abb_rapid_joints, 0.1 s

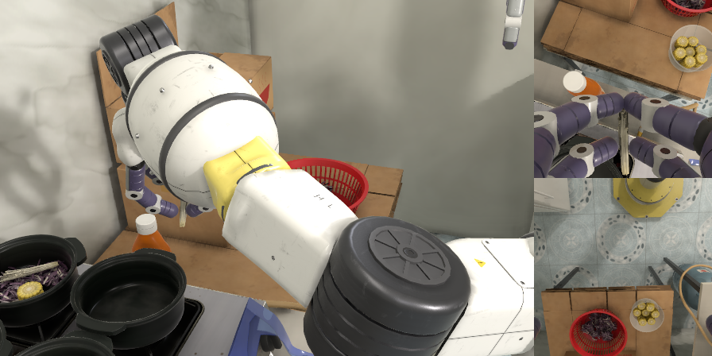R joints 140 14 -93 89 -42 99 142, 467 0 639, 0 0 -100, -45 89 0, 202, tips 29 -117 235, 29 116 235, -29 116 235, -29 -116 235. L joints 136 67 -124 84 -62 80 -121, 747 642 433, 29 -28 -91, -70 -71 0, 0, tips 30 12 234, 29 -11 234, -29 -18 234, -29 20 235. Torso joints 533. Camera -47 1164 1039, 63 -57 -53, -70 -72 -5
T_ROB_R: MoveAbsJ [139.6,14.3,-92.6,89.5,-41.9,99.4,141.6], vmax, fine, tool0;
T_ROB_R: g_MoveTo 201.7;
T_ROB_R: Set_thumb [29.5,-116.6,234.6];
T_ROB_R: Set_index [29.5,116.4,234.7];
T_ROB_R: Set_middle [-29.5,116.4,234.7];
T_ROB_R: Set_ring [-29.5,-116.4,234.7];
T_ROB_L: MoveAbsJ [136.5,66.6,-124.3,83.9,-61.8,80.4,-120.8], vmax, fine, tool0;
T_ROB_L: g_MoveTo 0.0;
T_ROB_L: Set_thumb [29.6,11.9,233.9];
T_ROB_L: Set_index [29.5,-11.4,233.6];
T_ROB_L: Set_middle [-29.5,-18.0,234.4];
T_ROB_L: Set_ring [-29.5,19.9,234.7];
Set_torso [532.8];

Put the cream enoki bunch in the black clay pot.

T_ROB_R: MoveAbsJ [139.6,14.3,-92.6,89.4,-41.9,99.5,141.6], vmax, fine, tool0;
T_ROB_L: MoveAbsJ [135.0,68.7,-122.8,80.6,-63.6,82.9,-124.9], vmax, fine, tool0;
T_ROB_L: g_MoveTo 0.5;
T_ROB_L: Set_thumb [29.6,11.2,233.6];
T_ROB_L: Set_index [29.5,-9.1,232.8];
T_ROB_L: Set_middle [-29.5,-13.9,232.8];
T_ROB_L: Set_ring [-29.5,15.5,233.4];
